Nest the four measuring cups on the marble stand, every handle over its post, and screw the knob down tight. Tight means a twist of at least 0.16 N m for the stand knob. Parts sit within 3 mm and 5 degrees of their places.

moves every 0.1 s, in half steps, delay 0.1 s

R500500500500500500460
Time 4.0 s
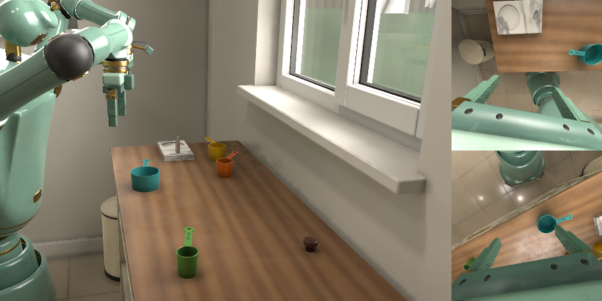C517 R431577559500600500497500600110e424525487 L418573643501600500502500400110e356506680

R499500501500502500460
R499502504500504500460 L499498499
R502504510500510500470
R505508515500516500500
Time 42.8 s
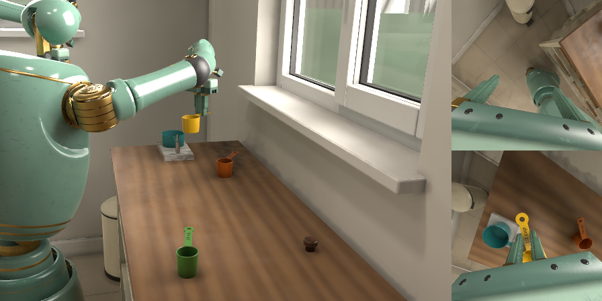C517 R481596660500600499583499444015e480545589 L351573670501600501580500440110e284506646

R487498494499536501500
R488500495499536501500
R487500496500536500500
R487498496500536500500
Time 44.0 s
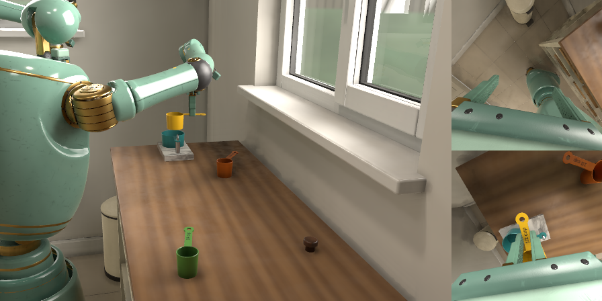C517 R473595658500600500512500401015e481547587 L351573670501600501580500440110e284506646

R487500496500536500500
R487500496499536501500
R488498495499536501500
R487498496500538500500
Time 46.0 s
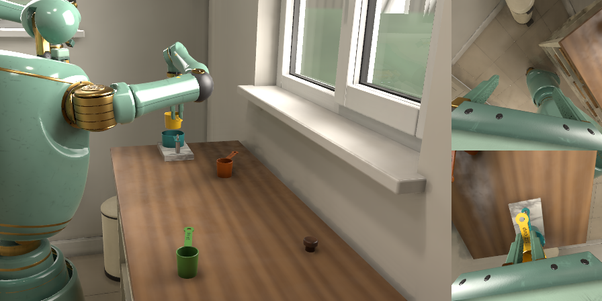C517 R460598656500600500406500467015e482555588 L351573670501600501580500440110e284506646

R499524499
R500524500e501524501
R500526500
R499524499
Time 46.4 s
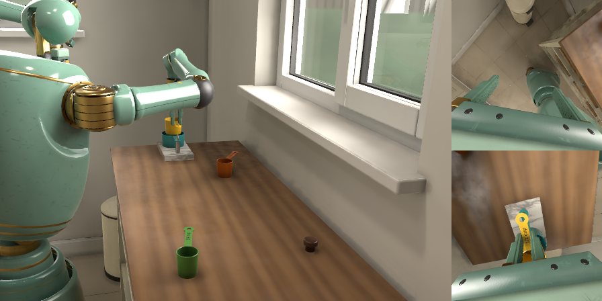C517 R459604655499600500404499472015e483560588 L351573670501600501580500440110e284506646

R500520497
R500518497
R500514500
R500508500
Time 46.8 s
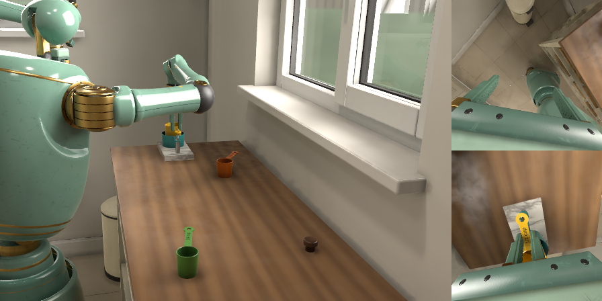C517 R459609655499600500404499472015e483564587 L351573670501600501580500440110e284506645

hold
hold
hold
R497500500
R497502500
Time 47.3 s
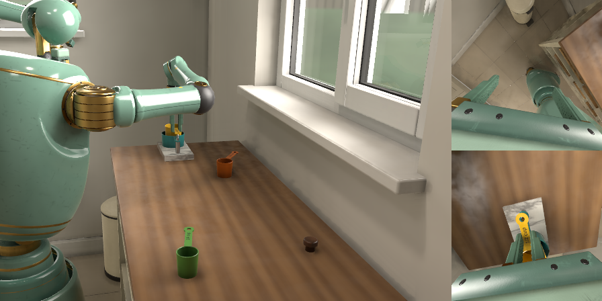C517 R460610655499600500404499472015e483565587 L351573670501600501580500440110e284506645

R497502500
R499502501
hold
hold
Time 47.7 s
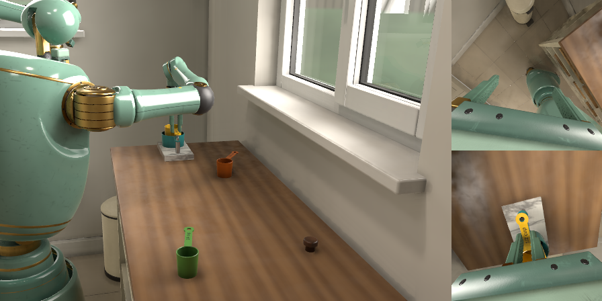C517 R459610656499600500404499472015e483565588 L351573670501600501580500440110e284506645

R499498499
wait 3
R500500500
R500502500
R499502499
R499502499
R500502497
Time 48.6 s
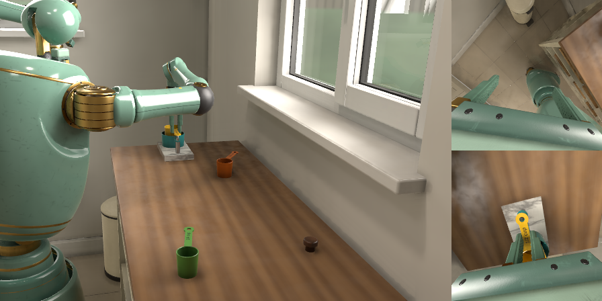C517 R459611656499600500404499472015e483565588 L351573670501600501580500440110e284506645

R501502499
R500502500
R499504499
R499504499
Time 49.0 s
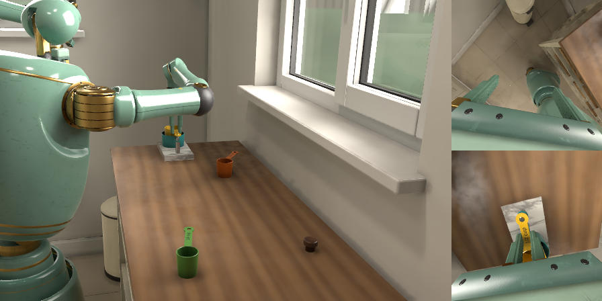C517 R459612656499600500404499472015e483566588 L351573670501600501580500440110e284506645

R500504500
R500504500
R500504500
R500504500
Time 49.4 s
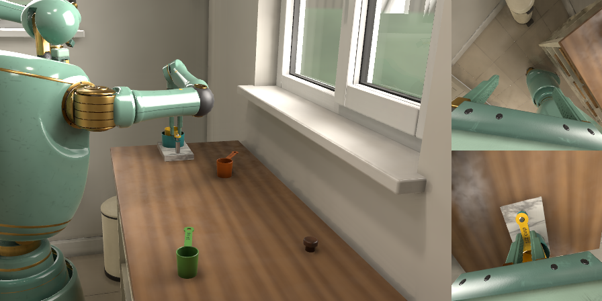C517 R459613656499600500404499472015e483566588 L351573670501600501580500440110e284506645

R499504499
R499504499
R500504500
R500506500
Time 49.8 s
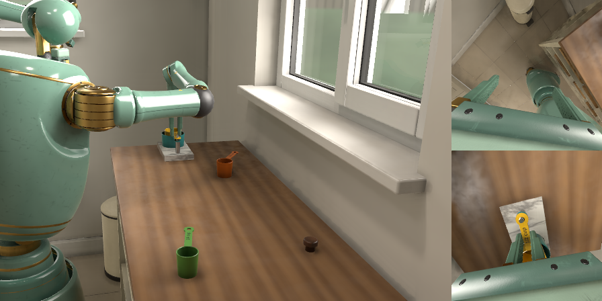C517 R459614656499600501404499472015e483567587 L351573670501600501580500440110e284506645

R500504497
R500502497
R499502499
hold
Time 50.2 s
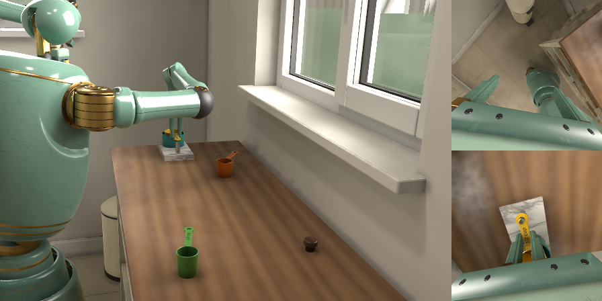C517 R459615656499600501404499472015e483568587 L351573670501600501580500440110e284506645

hold
R500502500500500500514
R500502500500500500503
hold
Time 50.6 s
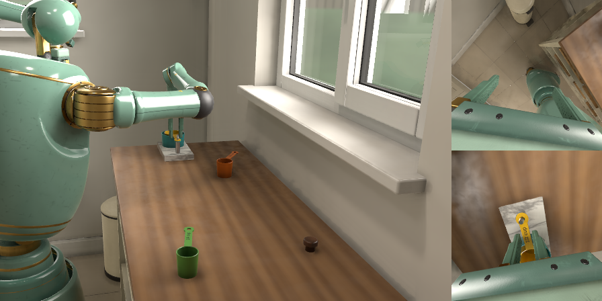C517 R459615656499600500404500472030e483568587 L351573670501600501580500440110e284506646

R499498499
R499498499500500500516
hold
hold
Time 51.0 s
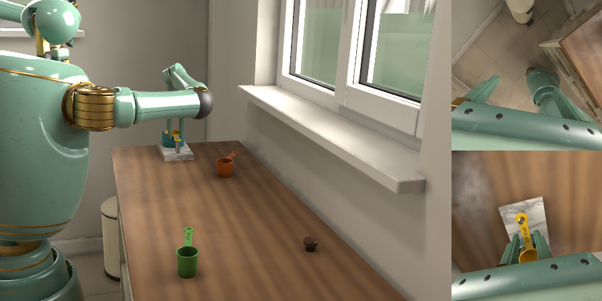C517 R459616656499600500404500472035e483568588 L351573670501600501580500440110e284506645

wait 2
R500494500
R500490500
R500484497
R500478497
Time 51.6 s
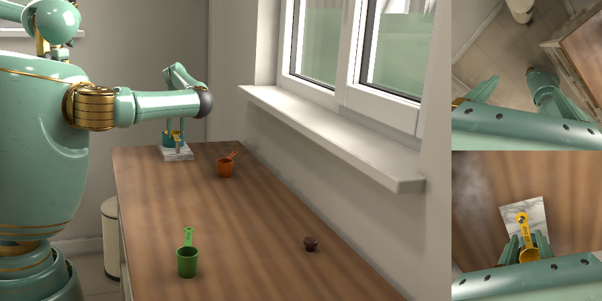C517 R459615656499600500404499472034e483568588 L351573670501600501580500440110e284506645

R500474500
R500474500
R499482499
hold
